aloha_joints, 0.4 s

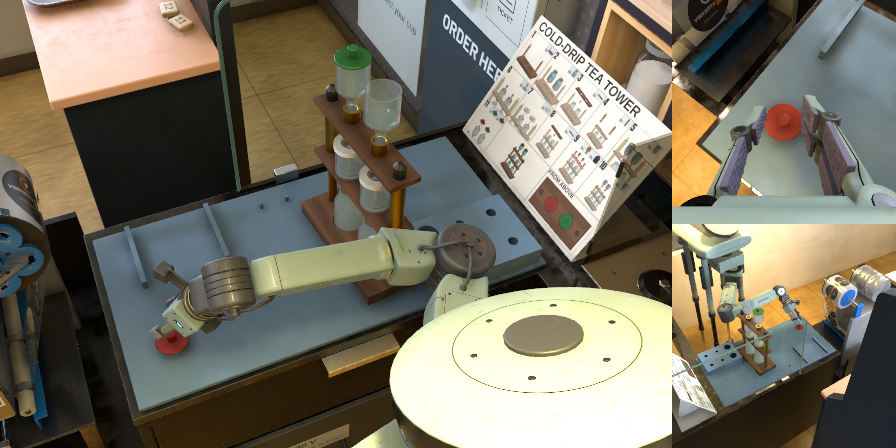R joints 49 91 -77 127 -111 77 53, 721 162 83, 54 28 -80, 46 -89 0, 42. Torso joints 621. Base. Camera -32 303 1111, 57 -35 -74, -53 -85 0
[0.848, 1.589, -1.346, 2.219, -1.933, 1.336, 0.929, 0.35, 0.621, 0.000, 0.000, 0.000]

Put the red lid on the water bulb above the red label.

[0.850, 1.555, -1.407, 2.229, -2.000, 1.310, 0.942, 0.35, 0.621, 0.000, 0.000, 0.000]
